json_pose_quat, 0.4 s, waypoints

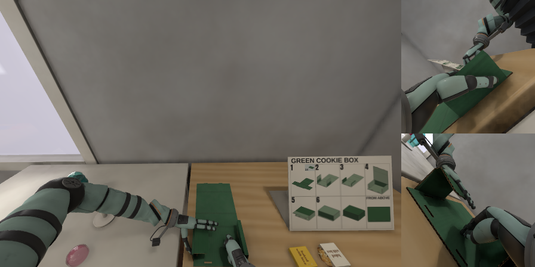R 400 -46 771, 47 18 -86, 80 33 51, 0, tips 11 43 101, 17 41 105, 3 44 104. L 428 63 764, -4 -47 -88, -13 88 -46, 81, tips 74 -24 83, 22 -121 81, 4 -129 86. Base. Camera 159 12 1382, 87 11 -48, 12 -99 -2
{"right": {"position": [0.400, -0.046, 0.771], "rotation": [0.151, 0.539, 0.800, 0.216], "gripper": 0.000, "thumb": [0.011, 0.043, 0.101], "index": [0.017, 0.041, 0.105], "middle": [0.003, 0.044, 0.104]}, "left": {"position": [0.428, 0.063, 0.764], "rotation": [0.037, 0.057, -0.968, 0.240], "gripper": 0.081, "thumb": [0.074, -0.024, 0.083], "index": [0.022, -0.121, 0.081], "middle": [0.004, -0.129, 0.086]}, "base": [0.000, 0.000, 0.000]}

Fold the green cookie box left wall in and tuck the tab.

{"right": {"position": [0.400, -0.046, 0.765], "rotation": [0.148, 0.540, 0.801, 0.213], "thumb": [0.013, 0.041, 0.103], "index": [0.017, 0.037, 0.104], "middle": [0.004, 0.043, 0.104]}, "left": {"position": [0.430, 0.073, 0.754], "rotation": [0.022, 0.057, -0.985, 0.162], "thumb": [0.072, -0.028, 0.084], "index": [0.022, -0.120, 0.082], "middle": [0.004, -0.128, 0.086]}}
